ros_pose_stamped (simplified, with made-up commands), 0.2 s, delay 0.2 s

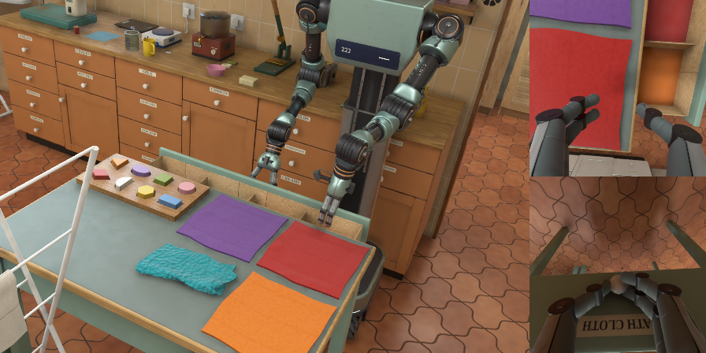R 360 -248 723, 53 -1 -85, 1 100 0, 11, tips 0 -17 144, 12 12 145, -12 12 147. L 619 100 902, 3 -10 -99, -100 -1 -3, 50, tips 0 34 146, 12 -33 147, -12 -33 147. Base. Camera 1914 430 1811, -79 -34 -52, -44 89 9
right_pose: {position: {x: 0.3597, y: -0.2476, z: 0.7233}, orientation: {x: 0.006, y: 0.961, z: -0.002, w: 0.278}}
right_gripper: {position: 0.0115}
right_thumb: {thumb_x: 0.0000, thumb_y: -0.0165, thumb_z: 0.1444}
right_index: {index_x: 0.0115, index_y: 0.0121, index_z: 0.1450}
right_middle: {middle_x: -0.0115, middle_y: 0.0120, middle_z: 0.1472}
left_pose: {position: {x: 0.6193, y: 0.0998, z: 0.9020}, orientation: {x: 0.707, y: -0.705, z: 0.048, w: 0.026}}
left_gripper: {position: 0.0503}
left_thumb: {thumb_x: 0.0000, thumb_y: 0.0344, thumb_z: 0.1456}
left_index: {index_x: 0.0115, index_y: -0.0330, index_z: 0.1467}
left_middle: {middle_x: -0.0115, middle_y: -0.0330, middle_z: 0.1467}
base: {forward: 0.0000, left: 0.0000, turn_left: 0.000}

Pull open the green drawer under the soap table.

right_pose: {position: {x: 0.3343, y: -0.2462, z: 0.7213}, orientation: {x: 0.006, y: 0.962, z: -0.001, w: 0.275}}
right_gripper: {position: 0.0000}
right_thumb: {thumb_x: 0.0000, thumb_y: 0.0099, thumb_z: 0.1305}
right_index: {index_x: 0.0115, index_y: -0.0034, index_z: 0.1380}
right_middle: {middle_x: -0.0115, middle_y: -0.0159, middle_z: 0.1312}
left_pose: {position: {x: 0.6187, y: 0.0999, z: 0.9023}, orientation: {x: 0.707, y: -0.705, z: 0.049, w: 0.026}}
left_gripper: {position: 0.0505}
left_thumb: {thumb_x: 0.0000, thumb_y: 0.0348, thumb_z: 0.1453}
left_index: {index_x: 0.0115, index_y: -0.0329, index_z: 0.1466}
left_middle: {middle_x: -0.0115, middle_y: -0.0331, middle_z: 0.1467}
